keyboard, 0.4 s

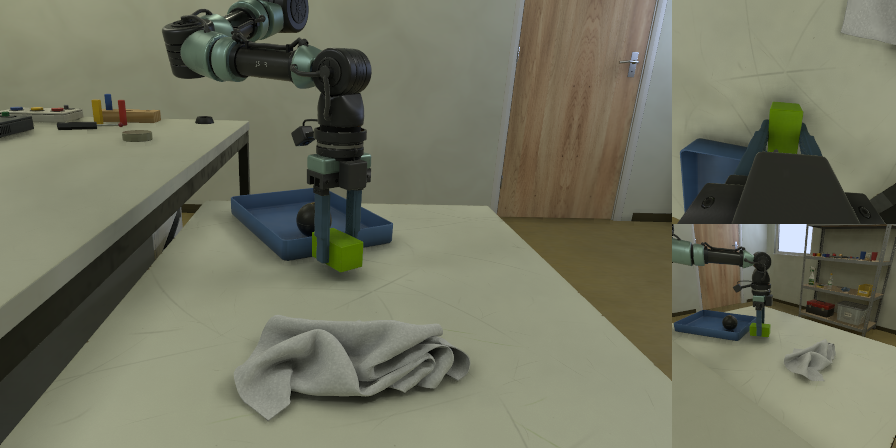R 8 264 674, 0 100 0, -81 0 -59, 38. Camera 1019, 1 32 95, 100 -2 0

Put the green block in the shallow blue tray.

> a14 r53 w52 e3 x14
